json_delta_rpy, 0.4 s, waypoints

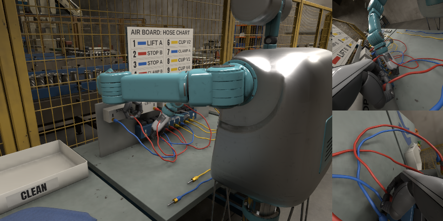R 554 0 48, 42 -17 -89, 0 98 -19, 0, tips 18 37 106, 19 52 107, 6 44 68. L 552 141 179, 2 0 -100, 1 100 0, 0, tips 18 -37 106, 19 -52 107, 7 -43 68. Base. Camera -265 742 541, 68 -67 -30, -70 -71 0

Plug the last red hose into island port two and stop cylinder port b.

{"right": {"position": {"x": 17.4, "y": -1.4, "z": -0.9}, "rotation": {"roll": -0.1, "pitch": 0.0, "yaw": -0.2}, "thumb": {"thumb_x": 2.2, "thumb_y": 20.0, "thumb_z": -12.3}, "index": {"index_x": 4.0, "index_y": -18.1, "index_z": -12.1}, "middle": {"middle_x": 0.0, "middle_y": 0.0, "middle_z": -4.0}}, "left": {"position": {"x": 13.2, "y": 0.0, "z": -0.9}, "rotation": {"roll": -0.1, "pitch": 0.0, "yaw": 0.1}, "thumb": {"thumb_x": 2.5, "thumb_y": -20.1, "thumb_z": -13.2}, "index": {"index_x": 4.1, "index_y": 17.6, "index_z": -12.9}, "middle": {"middle_x": 0.0, "middle_y": 0.0, "middle_z": -4.0}}, "base": {"forward": 0.1, "left": 0.0, "turn_left": 0.0}}
